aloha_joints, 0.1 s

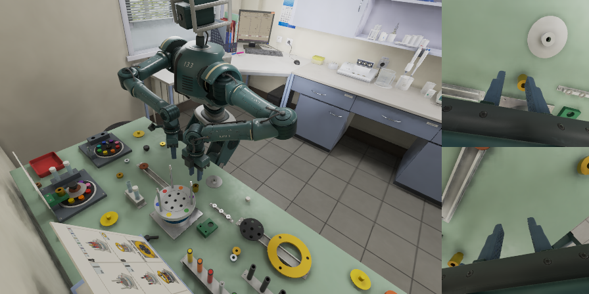R joints 82 -19 -100 86 -97 82 131, 271 181 66, -1 1 -100, -42 -91 0, 42. L joints 82 97 -105 139 73 -74 59, 255 351 65, 1 0 -100, -26 97 0, 35. Torso joints 385. Base. Camera 563 903 739, -47 -61 -63, -82 57 7
[1.434, 1.686, -1.828, 2.422, 1.272, -1.297, 1.038, 0.31, 1.434, -0.330, -1.742, 1.498, -1.688, 1.430, 2.283, 0.38, 0.385, 0.000, 0.000, 0.000]

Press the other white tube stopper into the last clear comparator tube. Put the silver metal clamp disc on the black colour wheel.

[1.434, 1.689, -1.829, 2.420, 1.273, -1.295, 1.034, 0.31, 1.434, -0.333, -1.743, 1.494, -1.687, 1.430, 2.283, 0.38, 0.385, -0.005, 0.019, 0.033]
